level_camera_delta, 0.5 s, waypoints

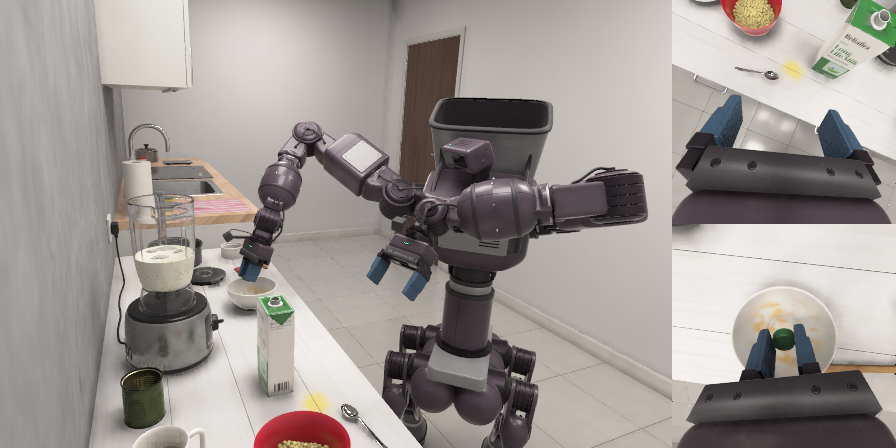R -246 497 1245, -31 92 -25, -64 -1 77, 26. L 130 355 867, -52 75 -42, -62 1 78, 94. Camera 1398, 1 26 97, 100 -4 0

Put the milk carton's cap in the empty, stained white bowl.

R507556494500500500474 L500500500
